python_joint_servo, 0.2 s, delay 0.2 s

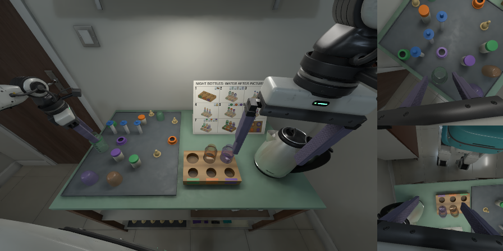R joints 114 38 -86 116 -64 98 -100, 350 -127 310, 0 0 -100, 0 100 0, 128. L joints 90 84 -96 86 -84 76 -33, 437 536 121, 14 -10 -99, -54 -84 0, 74. Torso joints 384. Base. Head 12 44. Camera 150 17 557, 70 15 -69, 21 -98 0
right.servo_j([1.996, 0.662, -1.500, 2.019, -1.119, 1.716, -1.738])
right.gripper.move(0.128)
left.servo_j([1.564, 1.471, -1.668, 1.494, -1.468, 1.322, -0.569])
left.gripper.move(0.074)
torso.move(0.384)
base.move(0.000, 0.000, 0.000)
head.move(0.208, 0.768)

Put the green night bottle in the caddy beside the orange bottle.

left.servo_j([1.481, 1.439, -1.702, 1.463, -1.460, 1.205, -0.581])
head.move(0.206, 0.767)
